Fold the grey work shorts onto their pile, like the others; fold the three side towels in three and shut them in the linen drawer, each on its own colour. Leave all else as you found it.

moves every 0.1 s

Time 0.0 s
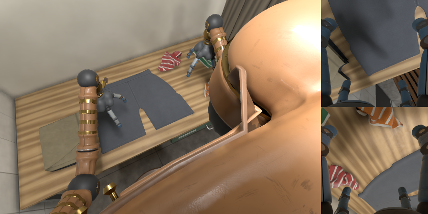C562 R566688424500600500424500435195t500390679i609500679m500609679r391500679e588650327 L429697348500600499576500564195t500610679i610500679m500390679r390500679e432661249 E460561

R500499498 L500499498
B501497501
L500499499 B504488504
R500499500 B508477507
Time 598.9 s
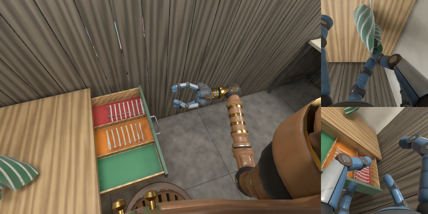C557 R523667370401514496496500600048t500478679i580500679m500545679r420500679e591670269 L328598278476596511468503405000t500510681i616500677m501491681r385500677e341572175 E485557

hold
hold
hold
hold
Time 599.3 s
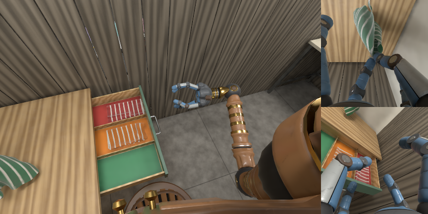C557 R523667370401514496496500600048t500478679i580500679m500545679r420500679e591670269 L328598278476596511468503405000t500510681i616500677m501491681r385500677e341572175 E485557

hold
hold
hold
hold
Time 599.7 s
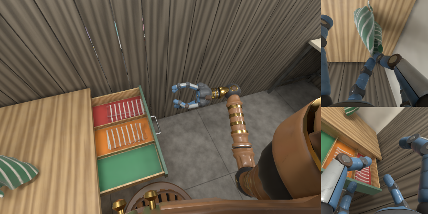C557 R523667370401514496496500600048t500478679i580500679m500545679r420500679e591670269 L328598278476596511468503405000t500510681i616500677m501491681r385500677e341572175 E485557

hold
hold
hold
hold
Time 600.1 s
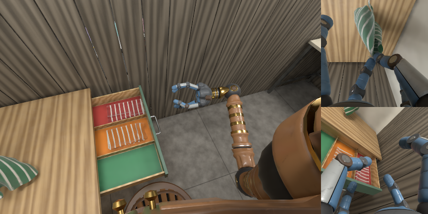C557 R523667370401514496496500600048t500478679i580500679m500545679r420500679e591670269 L328598278476596511468503405000t500510681i616500677m501491681r385500677e341572175 E485557

hold
hold
hold
hold
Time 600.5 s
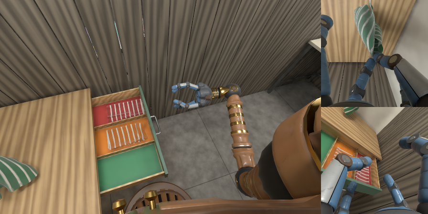C557 R523667370401514496496500600048t500478679i580500679m500545679r420500679e591670269 L328598278476596511468503405000t500510681i616500677m501491681r385500677e341572175 E485557

L502498500
L502498501 B500500501
L502499502 B500500502
L503499503500501501500 B500500503
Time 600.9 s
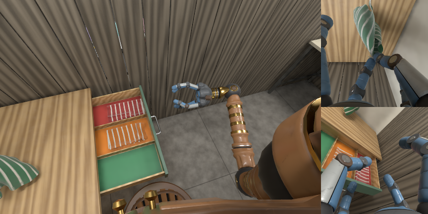C557 R523667370401514496496500600048t500478679i580500679m500545679r420500679e591670269 L328598279476596511468503405000t500510681i616500677m501491681r385500677e341571176 E485557

L503499503 B500500503
L504499504 B500500504
L504499505500501500500 B500500505
L504498506 B500500506
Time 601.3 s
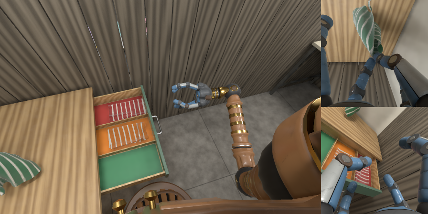C557 R523667370401514496496500600048t500478679i580500679m500545679r420500679e591670269 L329598282475596511467502406000t500510681i616500677m501491681r385500677e340571178 E485557

L504498507501502500500 B500500507
L505499508 B500500508
L506499509500502500500 B500500508
L506499510 B500500509
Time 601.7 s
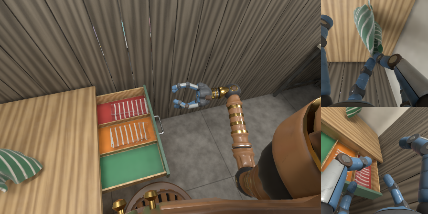C557 R523667370401514496496500600048t500478679i580500679m500545679r420500679e591670269 L331598286476596512464503407000t500510681i616500677m501491681r385500677e338571182 E485557

L506499511500502500500 B500500510
L506499511500502500500 B500500510
L507499512500502500500 B500500511
L507499513501502500500 B500500512
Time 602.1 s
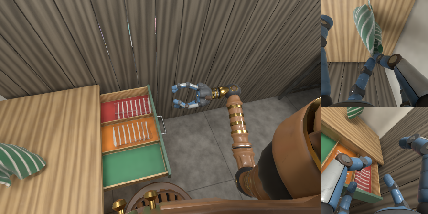C557 R523667370401514496496500600048t500478679i580500679m500545679r420500679e591670268 L333598292476596513461502408000t500510681i616500677m501491681r385500677e336570188 E485557

L508499514501503500500e495497513 B500500512
Re501499501 L509499514500503500500e495494515 B500500513
L509498515500503500500 B500500514
L509498516501503500500 B500500514
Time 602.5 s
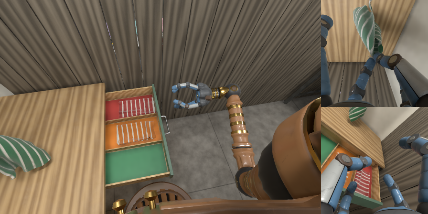C557 R523667370401514496496500600048t500478679i580500679m500545679r420500679e591670268 L336599299477596514457503410000t500510681i616500677m501491681r385500677e334568194 E485557

L510499516501503500500 B500500515
L510498517500503500500 B500500516
L511499518500503500500 B500500516
L512499519500504500500 B500500517
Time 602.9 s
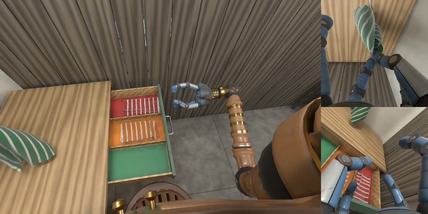C557 R523667370401514496496500600048t500478679i580500679m500545679r420500679e591670268 L340599307478596515453503412000t500510681i616500677m501491681r385500677e331568203 E485557

L512498518500504501500 B500500518
L513498518501503501500 B500500518
L514499520501504500500e497495523 B500500518
L514499520500504500500 B500500519
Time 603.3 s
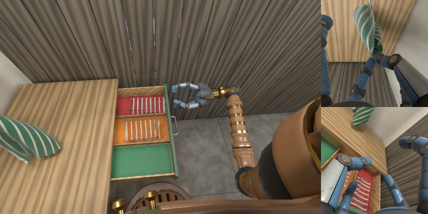C557 R523667370401514496496500600048t500478679i580500679m500545679r420500679e591670268 L346599316478596516447502415000t500510681i616500677m501491681r385500677e330566212 E485557

L514499520500504500500 B500500520
L515499520501504500500 B500500520
L516499521501504500500 B500501520
L516498521501504500500 B500501521
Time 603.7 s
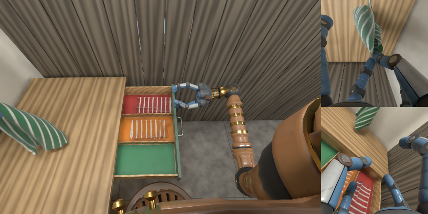C557 R523667370401514496496500600048t500478679i580500679m500545679r420500679e591670268 L352599326479596518442503418000t500510681i616500677m501491681r385500677e329565223 E485557

L517498521500504500500 B500500521
L518499521500505500500e500494527 B500500522
L519499522501505500500e501494526 B500500522
L519499521501504500500 B500500522
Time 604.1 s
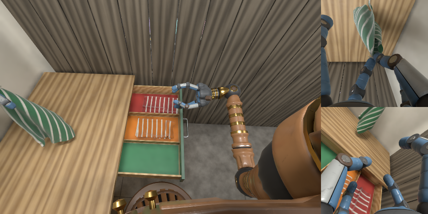C557 R523668370401514496496500600048t500478679i580500679m500545679r420500679e591670268 L359599336481596519437503422000t500510681i616500677m501491681r385500677e329563234 E485557

L520499521500504500500 B500500522
L520499521500505500500 B500500523
L521499521501505500500 B500500524
L522499521501505500500 B500500524
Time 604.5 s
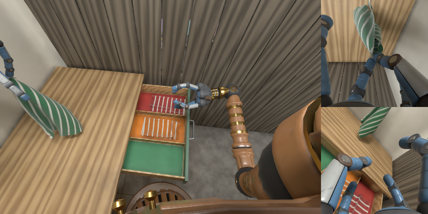C557 R523668370401514496496500600048t500478679i580500679m500545679r420500679e591670267 L368599346482596520432503427000t500510681i616500677m501491681r385500677e331562246 E485557

L522498520501505500500e506495527 B500500523
L523498520500505500500 B500500524
L524499520500505500500 B500500524
L523499521501505500500 B500500524
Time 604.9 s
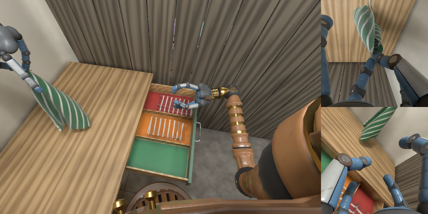C557 R523668369401514496496500600048t500478679i580500679m500545679r420500679e591670267 L378599356484596521426503433000t500510681i616500677m501491681r385500677e334560258 E485557

L524499520501505500500 B500500524
L524499519500505500500e510496527 B500500525
L525499519500505500500e511495527 B500500525
L526498518501505500500e511498526 B500500525
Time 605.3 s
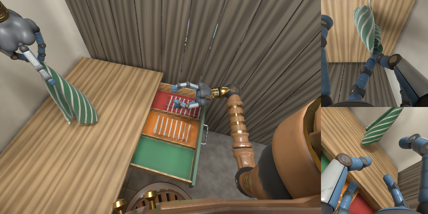C557 R523667369401514496496500600048t500478679i580500679m500545679r420500679e591670267 L389598365485596522421502439000t500510681i616500677m501491681r385500677e338558270 E485557

L526498518501505500500e512498526 B500500524
L526499517501505500500e513498526 B500500524
L526500517501505500500e513500525 B500500525
L526499517501505500500e514499525 B500500525
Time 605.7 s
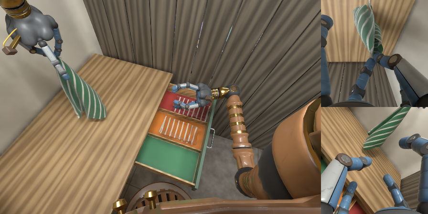C557 R523668369401514496496500600048t500478679i580500679m500545679r420500679e591670267 L400599374487596524417503445000t500510681i616500677m501491681r385500677e343558281 E485557

L526499516500505499500e515498524 B500500524
L527499515500505499500 B500500524
L527499514501505500500 B500500525
L527498514501505500500 B500500524
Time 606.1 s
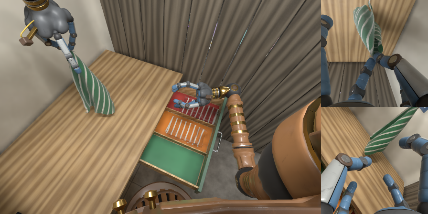C557 R523666369401514496496500600048t500478679i580500679m500545679r420500679e591670267 L412597381489596525413503451000t500510681i616500677m501491681r385500677e350555291 E485557

L527499513501505500500 B500500524
L527499513501504500500e517497521 B500501524
Re501495502 L527499512500504500500e518496521 B500501524
L526499511500505500500e518499521 B500500523
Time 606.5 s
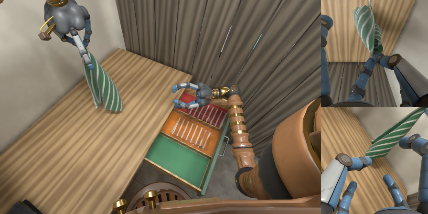C557 R523667369401514496496500600048t500478679i580500679m500545679r420500679e591670267 L424598388491596525409502458000t500510681i616500677m501491681r385500677e358555300 E485557

L527500511501505500500e518499519 B500500523
L527500510501505500500 B500500523
L526498509500505499500 B500500522
L526498509500504499500 B500500522
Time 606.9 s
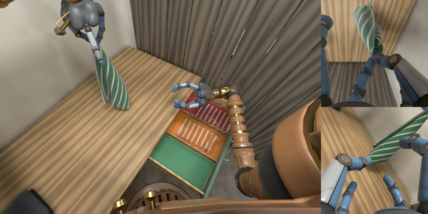C557 R523666369401514496496500600048t500478679i580500679m500545679r420500679e591670267 L436597393493596526407503465000t500510681i616500677m501491681r385500677e365554307 E485557

L526500508501504500500 B500500522
L525499507501504500500e518497515 B500500521
L525499507500504500500 B500500521
L525499506501504500500 B500500521
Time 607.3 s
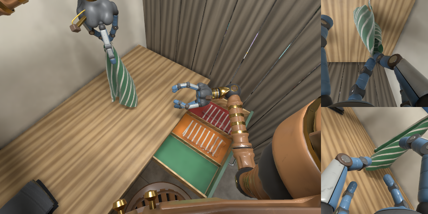C557 R523667369401514496496500600048t500478679i580500679m500545679r420500679e590670267 L448598397494596526405502470000t500510681i616500677m501491681r385500677e373553314 E485557

L524499506501504499500 B500500520
L523499505500504499500 B500500519
L523499505500504500500 B500500519
L522499504501504500500e517497511 B500500519
